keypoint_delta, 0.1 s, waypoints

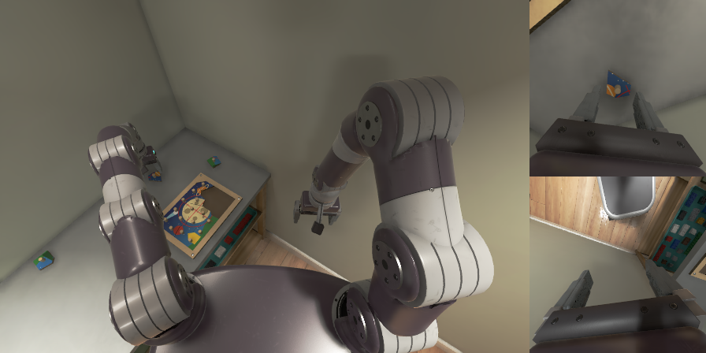R 147 679 305, 0 100 0, -100 0 6, 94. L -453 794 561, -2 100 6, -95 0 -31, 58. Base. Camera 1602, 0 83 56, 100 0 0

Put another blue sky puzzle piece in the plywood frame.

R500500500500500500500500500 L500502500509499503492499497 B500500500
